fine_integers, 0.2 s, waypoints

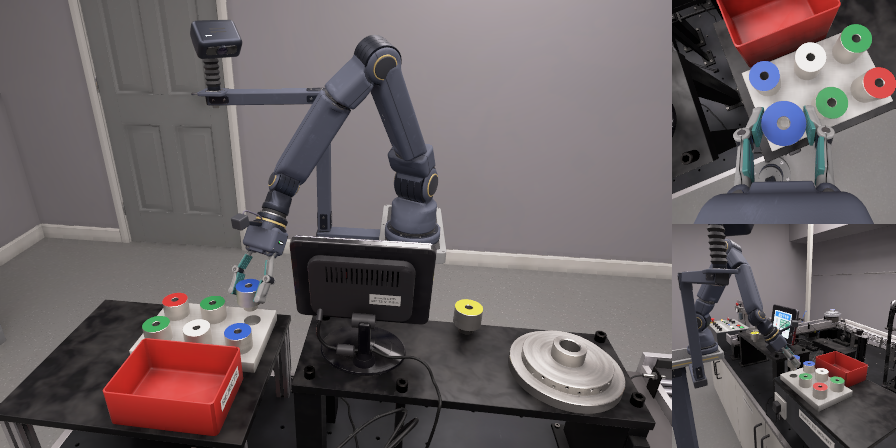R 402 -318 43, 58 -22 -78, -35 -94 0, 49. Camera 1149 -33 565, -89 -13 -43, -14 99 -1
40209,-31767,4346,28150,-5127,9771,4907

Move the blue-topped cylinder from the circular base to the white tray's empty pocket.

40203,-31773,3746,28260,-4981,9698,3611
